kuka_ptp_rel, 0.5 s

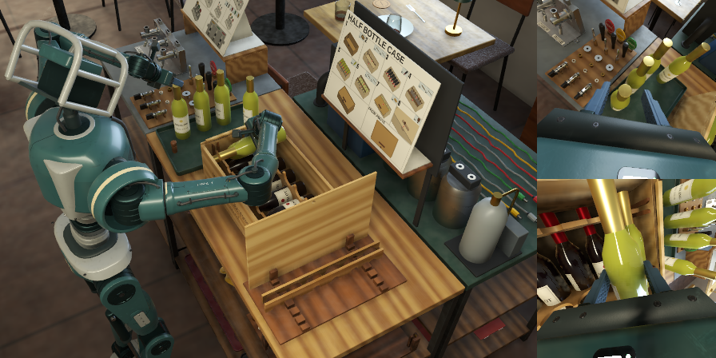R joints 87 27 -96 77 -70 56 -131, 554 -25 193, 6 54 -84, 10 84 54, 57. L joints 117 72 -122 130 46 -75 -91, 473 340 267, 66 27 -71, 38 -93 0, 55. Torso joints 509. Base. Camera -240 -1199 1483, 41 56 -72, 81 -59 0

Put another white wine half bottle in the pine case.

R: PTP_REL {A1 -5.40, A2 -1.72, A3 -3.10, A4 -3.31, A5 -0.73, A6 -5.78, A7 -3.85}
R: GRIP(47.4)
L: PTP_REL {A1 -4.98, A2 -1.58, A3 -1.96, A4 -2.81, A5 -5.60, A6 3.77, A7 3.33}
